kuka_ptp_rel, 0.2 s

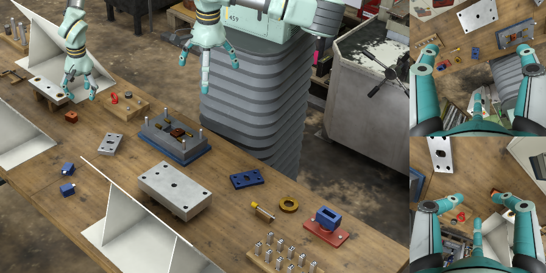R joints 99 63 -118 100 -112 83 -76, 463 -404 149, -1 0 -100, -3 -100 0, 61, tips 0 -38 146, 33 19 146, -34 19 147. L joints 115 27 -91 94 -109 123 -64, 478 109 430, 0 0 -100, 0 -100 0, 142, tips 0 82 147, 71 -41 147, -71 -41 147. Torso joints 503. Camera 1532 830 1243, -64 -44 -63, -57 82 1

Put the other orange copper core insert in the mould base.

R: PTP_REL {A1 -0.91, A2 0.54, A3 -0.62, A4 -3.21, A5 1.23, A6 -2.02, A7 -11.45}
